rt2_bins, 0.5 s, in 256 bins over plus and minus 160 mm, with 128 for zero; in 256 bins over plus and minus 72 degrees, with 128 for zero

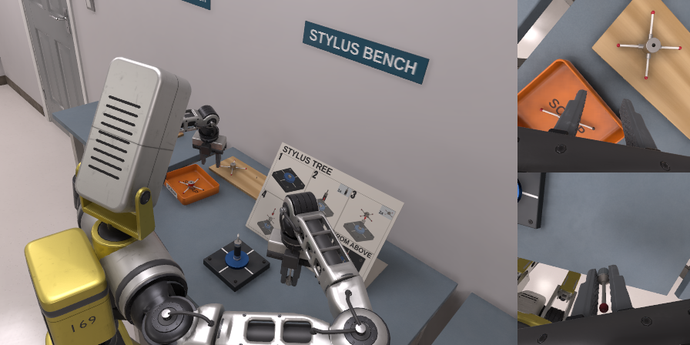R 363 -151 187, 0 0 -100, 65 -76 0, 15. L 518 503 85, 14 14 -98, 66 -76 -2, 45. Base. Camera -114 -633 927, 50 66 -56, 82 -56 7

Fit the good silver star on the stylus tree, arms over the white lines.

0 128 128 128 128 128 128 255 180 130 129 141 111 144 151 128 128 128
